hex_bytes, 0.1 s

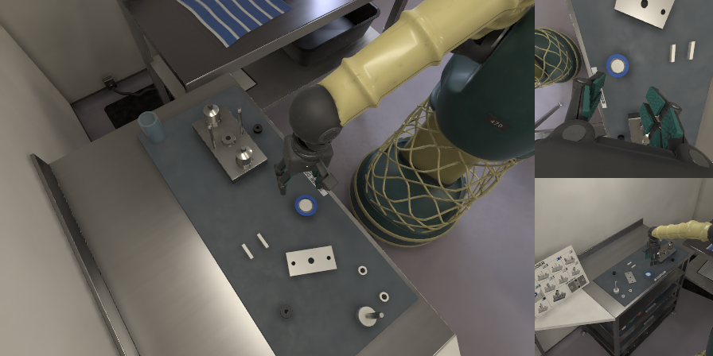R 81 618 289, 0 100 0, -98 0 -18, 68. Camera 755, 1 90 43, 100 -2 0

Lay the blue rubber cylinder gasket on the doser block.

8497B48357FB80971B5EA
